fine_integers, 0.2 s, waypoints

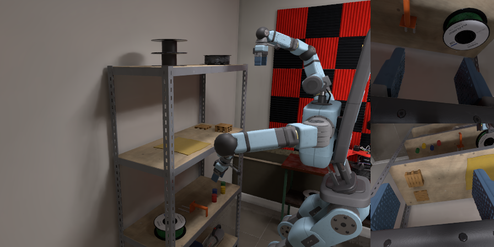R 428 -64 1607, 0 0 -100, 0 100 0, 94. L 549 241 952, 36 0 -93, 0 100 0, 65. Camera -85 1550 1621, 53 -81 -23, -84 -55 0
42798,-6416,160670,22,31416,21,9400,54863,24076,95227,-33,27683,-51,6491

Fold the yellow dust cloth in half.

42801,-6426,160684,20,31413,15,9400,54519,26689,100147,-41,28191,-81,6491
